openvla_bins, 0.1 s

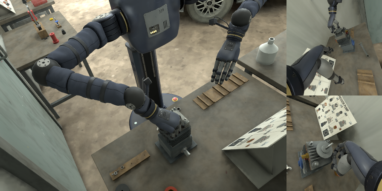R 105 132 800, 16 65 74, 96 7 -27, 1, tips 15 35 105, 21 57 108, 7 45 70, -10 41 62, -22 41 56. L 316 -96 894, 2 75 66, 52 -57 64, 96, tips 15 14 122, 21 -109 123, 4 -109 124, -13 -109 121, -28 -107 100. Base. Camera 894, -16 -66 -74

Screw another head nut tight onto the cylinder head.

128 128 128 128 128 128 0 128 128 128 127 128 128 128 128 128 128 128 128 128 128 128 128 128 128 128 128 128 255 128 128 128 128 128 128 128 128 128 128 128 128 128 128 128 128 128 128
